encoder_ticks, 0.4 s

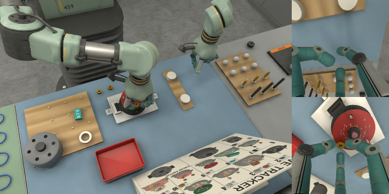R joints 103 -2 -104 71 -103 96 110, 525 72 72, 0 0 -100, -35 94 0, 23, tips 0 -20 146, 17 9 147, -17 10 146. L joints 99 63 -94 107 -123 113 -153, 459 358 80, 0 0 -100, -94 -34 -1, 9, tips 0 0 147, 16 -10 108, -16 -10 109. Torso joints 252. Base. Camera 845 -93 721, -44 27 -86, 40 91 8
3215,2031,859,2861,879,3142,3302,23,0,-20,146,17,9,147,-17,10,146,3169,2760,982,3264,651,3333,311,9,0,0,147,16,-10,108,-16,-10,109,252,0,0,2048

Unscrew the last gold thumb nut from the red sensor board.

3189,2033,880,2862,841,3158,3800,23,0,-19,146,17,9,146,-17,10,146,3169,2760,982,3264,651,3333,311,10,0,-1,147,16,-10,109,-16,-10,109,252,0,0,2048
